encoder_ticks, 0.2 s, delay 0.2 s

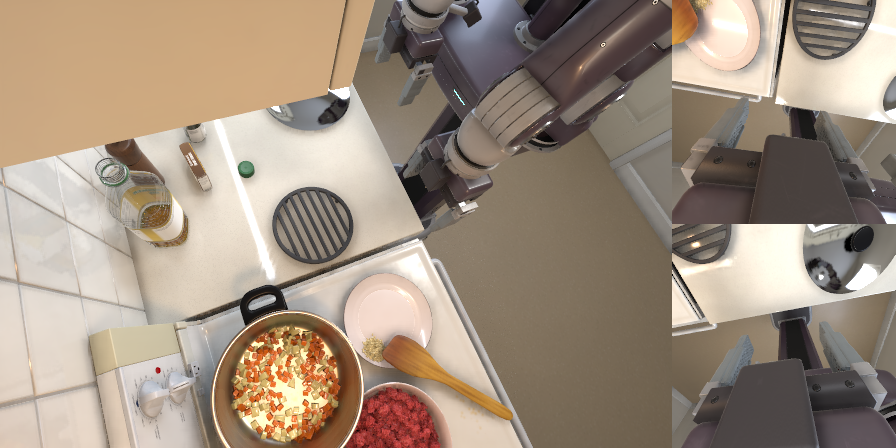R joints -42 8 11 123 0 39 42, 286 13 224, 0 0 -100, 0 -100 0, 94. L joints 13 6 9 129 -1 34 -13, 340 255 220, 3 1 -100, -1 -100 -1, 94. Torso joints 830. Camera 643 380 706, -26 -25 -93, -91 38 16
1574,2138,2168,3442,2048,2493,2522,94,2195,2120,2147,3513,2040,2439,1904,94,830

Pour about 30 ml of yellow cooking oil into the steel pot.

1575,2138,2168,3442,2048,2492,2521,94,2142,2239,2202,3393,1964,2149,1990,94,830
